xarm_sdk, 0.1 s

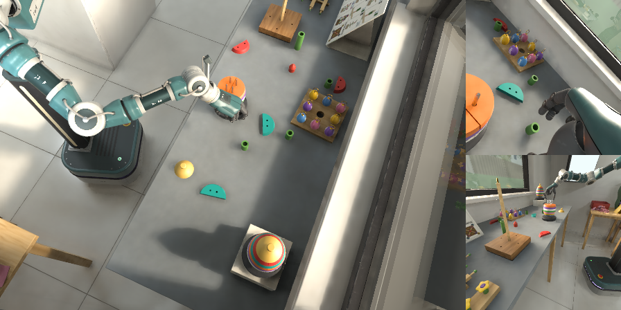R 708 -189 969, 1 -1 -100, 100 -9 2, 58, tips 15 10 124, 24 84 126, 6 83 125, -10 40 66, -21 39 60. Base. Camera 712 -789 2061, 1 38 -93, 100 5 4
arm.set_servo_cartesian([707.7, -188.8, 969.0, 179.1, 0.3, 84.6])
arm.set_gripper_position(515)
arm.move_thumb(14.9, 10.4, 124.4)
arm.move_index(23.9, 83.6, 125.6)
arm.move_middle(6.3, 83.4, 125.3)
arm.move_ring(-10.3, 40.4, 66.0)
arm.move_little(-20.9, 39.0, 59.5)
base.move(0.0, 0.0, 0.0)

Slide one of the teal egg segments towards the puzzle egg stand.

arm.set_servo_cartesian([707.0, -188.6, 969.5, 179.1, 0.4, 84.7])
arm.move_thumb(14.8, 10.4, 124.3)
arm.move_index(23.8, 83.8, 125.7)
arm.move_middle(6.2, 83.2, 125.3)
arm.move_ring(-10.4, 40.5, 65.6)
arm.move_little(-20.5, 39.0, 58.7)
base.move(1.4, -0.5, 0.1)
